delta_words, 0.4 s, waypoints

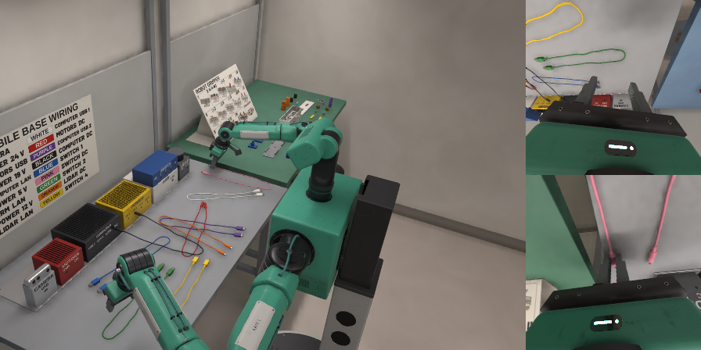R -132 1164 1905, -28 96 9, -30 0 -95, 10. L -299 1004 893, -30 91 27, -67 0 -74, 60. Base. Camera 1178, 5 53 85, 100 -9 0

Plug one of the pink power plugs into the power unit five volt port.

R right 3 up 25 near 2 close 10 L right 0 tipaway 0 B500500500
